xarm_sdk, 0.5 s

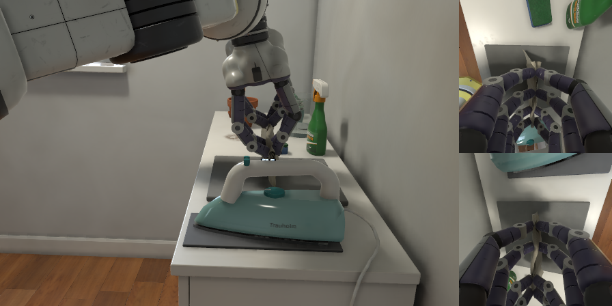R 914 -21 917, 19 -12 -97, -84 49 -22, 0, tips 30 -12 232, 29 13 232, -29 12 231, -29 -13 231. L 993 109 950, 19 -11 -98, 84 -49 22, 0, tips 29 12 233, 29 -12 232, -29 -12 232, -29 12 232. Camera 331 -857 1201, 47 83 -29, 87 -49 2
right.set_servo_cartesian([914.4, -20.9, 917.4, -167.0, -0.2, -120.1])
right.set_gripper_position(0)
right.move_thumb(29.6, -11.8, 232.3)
right.move_index(29.5, 13.2, 231.8)
right.move_middle(-29.5, 12.2, 231.3)
right.move_ring(-29.5, -12.7, 231.4)
left.set_servo_cartesian([992.7, 108.9, 950.0, 167.2, -0.1, 59.7])
left.set_gripper_position(0)
left.move_thumb(29.5, 11.6, 233.0)
left.move_index(29.5, -12.2, 232.1)
left.move_middle(-29.5, -12.5, 231.9)
left.move_ring(-29.5, 11.7, 231.7)

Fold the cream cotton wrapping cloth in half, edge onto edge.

right.set_servo_cartesian([963.5, -47.6, 934.8, -158.5, -0.2, -119.8])
right.move_thumb(29.6, 5.1, 224.3)
right.move_index(29.5, -10.9, 220.6)
right.move_middle(-29.5, -10.8, 220.3)
right.move_ring(-29.5, 10.3, 220.4)
left.set_servo_cartesian([1038.2, 82.5, 967.6, 158.5, 0.0, 60.1])
left.move_thumb(29.5, -6.1, 224.8)
left.move_index(29.5, 13.0, 220.0)
left.move_middle(-29.5, 12.5, 219.9)
left.move_ring(-29.5, -13.2, 219.7)
